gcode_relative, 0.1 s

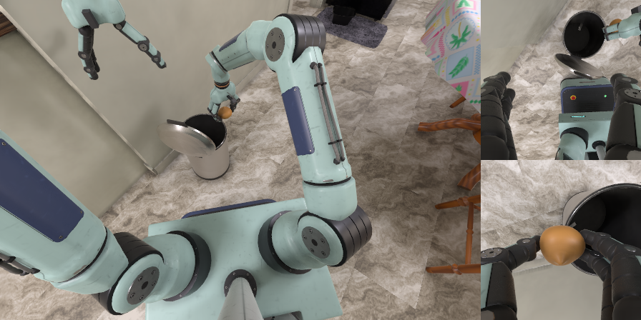R 670 -49 434, 4 0 -100, -41 91 -2, 52, tips 0 -38 176, 15 37 178, -15 36 178. L 566 216 802, 0 0 -100, 0 -100 0, 152, tips 0 92 177, 15 -91 178, -15 -91 178. Camera 33 -11 1166, 45 -8 -89, -17 -98 0

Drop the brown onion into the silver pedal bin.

T1 G91 G1 X-4.5 Y17.9 Z-4.7 A0.2 B0.4 C0.9 S37.0
